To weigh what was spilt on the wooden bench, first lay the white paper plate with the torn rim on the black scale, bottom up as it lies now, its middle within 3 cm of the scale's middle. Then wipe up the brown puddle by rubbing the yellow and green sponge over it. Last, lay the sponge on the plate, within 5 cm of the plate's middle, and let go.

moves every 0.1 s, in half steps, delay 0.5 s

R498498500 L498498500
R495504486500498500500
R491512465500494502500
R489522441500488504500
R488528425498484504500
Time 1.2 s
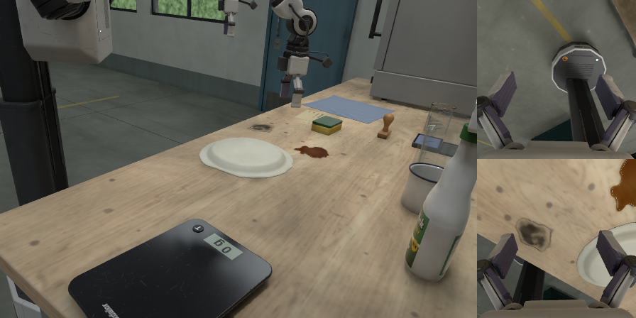C525 R540564488500600500519500402096e475465475 L488531604500600500519500402096e424430592

R487532417498484504500
R483532414498484506500
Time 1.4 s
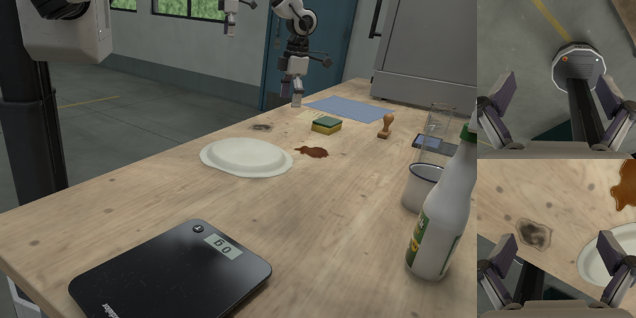C525 R540564487499600500519500402096e475465475 L488531604500600500519500402096e425430592

R483532414498484506500
R482532418496484506500
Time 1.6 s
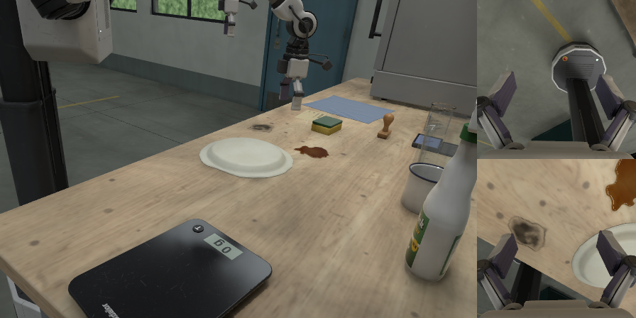C525 R539566481498600500523500403096e476465471 L488531605500600500519500402096e425430592

R484528428496486504500
R489520443498488504500
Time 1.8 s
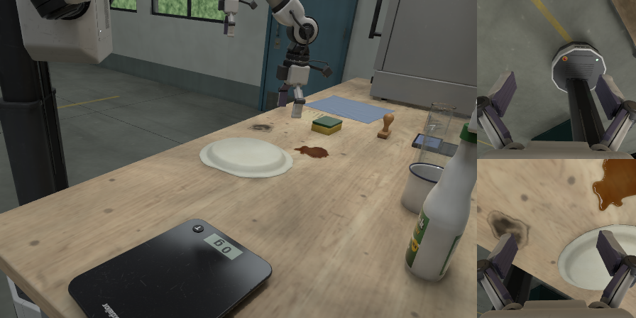C525 R538569475497600499528500404096e476466468 L488531604500600500519500402096e425430592

R493512463
R495504486498498500500
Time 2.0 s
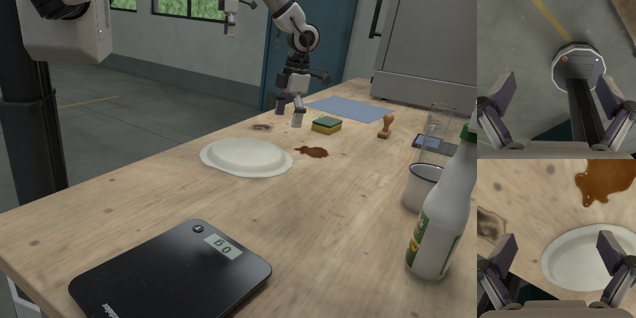C525 R536572466495600499533501406096e477467462 L488531604500600500519500402096e425430592

hold
hold
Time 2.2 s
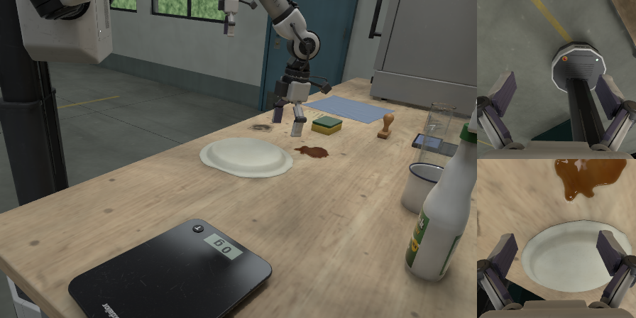C525 R534577456493600498540501408096e478470453 L488531604500600500519500402096e425430592

hold
hold
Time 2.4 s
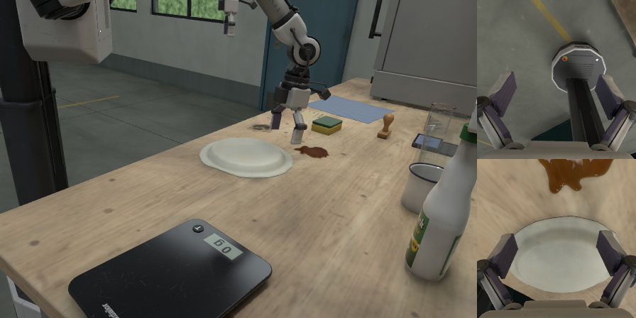C525 R534578452492600498542501409096e478471452 L488531604500600500519500402096e425430592

hold
R496496500
